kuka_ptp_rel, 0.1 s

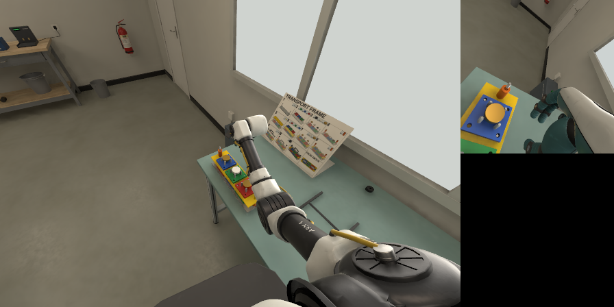R joints 36 9 74 9 -73 -2, 626 -307 981, 1 -1 -100, 100 -1 1, 34, tips 15 22 124, 24 71 125, 6 71 125, -10 40 66, -21 40 59. Torso joints 453. Base. Head -22 45. Camera 68 -35 1558, 65 -26 -71, -37 -93 0

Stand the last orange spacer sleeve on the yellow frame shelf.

PTP_REL {A1 -0.70, A2 0.56, A3 0.48, A4 0.57, A5 0.18, A6 -0.04}
GRIP(33.8)
